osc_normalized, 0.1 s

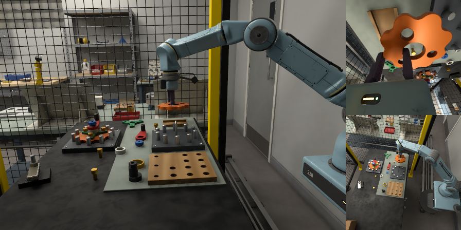R 639 -263 101, -2 7 -100, -13 99 7, 41. Base. Camera 685 692 318, -5 -96 -27, -100 6 -3

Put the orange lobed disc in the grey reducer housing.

[0.000, 0.043, 0.002, -0.008, -0.002, 0.022, 0.96, 0.000, 0.000, 0.000]
